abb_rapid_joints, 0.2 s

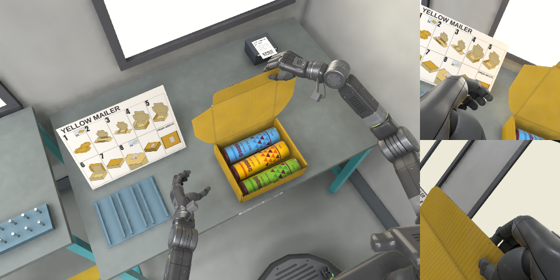R joints 78 23 -42 64 74 -45 -16, 721 -90 1157, 49 40 -78, 60 49 63, 0, tips 20 40 121, 20 61 124, 4 47 122, -12 54 122, -28 57 109. L joints 60 82 -62 116 61 -24 97, 520 285 1041, 38 -78 -50, -90 -44 0, 71, tips 15 -4 124, 21 -89 125, 4 -90 125, -13 -89 122, -27 -92 108. Torso joints 286. Base. Camera 107 385 2112, 44 -17 -88, -43 -90 -4
T_ROB_R: MoveAbsJ [78.3,22.9,-42.2,64.4,73.7,-45.0,-15.5], vmax, fine, tool0;
T_ROB_R: g_MoveTo 0.0;
T_ROB_R: Set_thumb [19.6,39.6,120.8];
T_ROB_R: Set_index [19.9,60.9,123.5];
T_ROB_R: Set_middle [4.0,47.4,121.7];
T_ROB_R: Set_ring [-12.2,54.3,121.9];
T_ROB_R: Set_little [-27.6,56.6,108.9];
T_ROB_L: MoveAbsJ [60.0,81.5,-61.8,115.8,60.6,-24.0,96.6], vmax, fine, tool0;
T_ROB_L: g_MoveTo 70.8;
T_ROB_L: Set_thumb [15.1,-3.6,124.2];
T_ROB_L: Set_index [21.3,-89.1,125.4];
T_ROB_L: Set_middle [4.4,-89.8,124.9];
T_ROB_L: Set_ring [-12.6,-89.4,121.9];
T_ROB_L: Set_little [-27.4,-91.6,108.4];
Set_torso [286.3];
Set_base [0.0,0.0,0.0];

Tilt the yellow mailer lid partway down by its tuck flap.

T_ROB_R: MoveAbsJ [78.2,23.1,-41.9,64.3,74.3,-44.7,-16.6], vmax, fine, tool0;
T_ROB_R: Set_thumb [16.6,57.5,113.8];
T_ROB_R: Set_index [19.8,43.7,118.1];
T_ROB_R: Set_middle [5.1,43.2,121.3];
T_ROB_R: Set_ring [-12.2,51.6,121.9];
T_ROB_R: Set_little [-27.6,53.8,108.9];
T_ROB_L: MoveAbsJ [60.1,81.5,-61.8,115.8,60.5,-24.1,96.6], vmax, fine, tool0;
T_ROB_L: g_MoveTo 70.6;
T_ROB_L: Set_thumb [15.0,-3.9,124.2];
T_ROB_L: Set_index [21.2,-89.2,125.4];
T_ROB_L: Set_middle [4.5,-89.7,124.9];
T_ROB_L: Set_ring [-12.5,-89.4,121.9];
T_ROB_L: Set_little [-27.3,-91.5,108.4];
Set_base [0.2,0.1,0.0];
